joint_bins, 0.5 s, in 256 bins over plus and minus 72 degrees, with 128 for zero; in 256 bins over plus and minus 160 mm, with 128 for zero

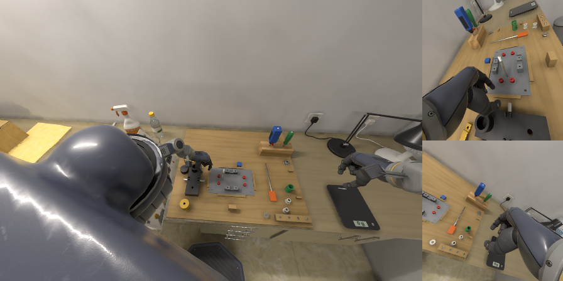R joints 34 53 -49 102 46 -93 7, 519 -127 407, 0 0 -100, 86 50 0, 17, tips 15 24 125, 15 69 126, 6 43 74, -10 40 66, -22 40 59. L joints 98 51 -113 77 95 -44 -51, 382 338 103, -10 -22 -97, -90 43 -1, 17, tips 15 -24 124, 15 -69 126, 6 -44 74, -10 -40 66, -21 -39 59. Torso joints 752. Base. Head 40 50. Camera 92 51 839, 49 41 -77, 64 -76 0

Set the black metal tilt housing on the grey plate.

128 128 128 128 128 128 128 44 128 128 128 128 128 128 128 128 128 128 128 128 128 128 128 133 129 128 124 132 116 84 46 128 128 128 128 128 128 128 128 128 128 128 128 128 128 128 128 128 128 128 128 128
